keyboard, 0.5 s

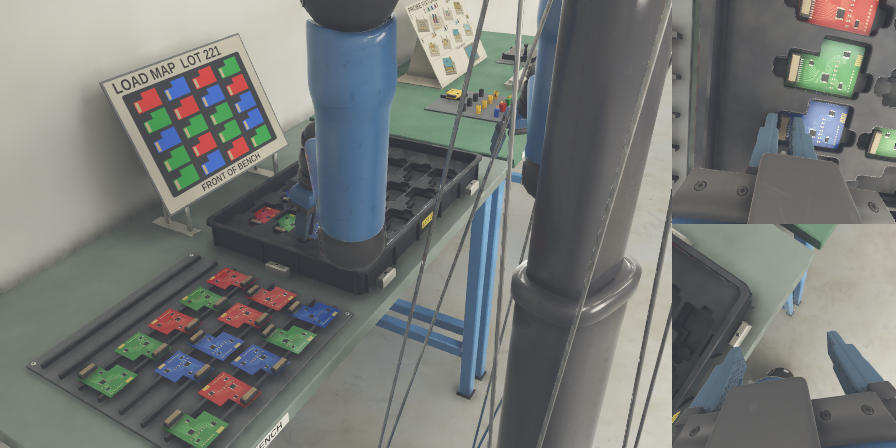R 392 615 1348, -8 90 43, 98 0 19, 94. L -95 678 1117, -22 97 14, 55 0 84, 17. Base. Camera 729, -2 51 86, 100 4 0

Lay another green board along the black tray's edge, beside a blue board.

L> a42 r43 s42 e11 z8
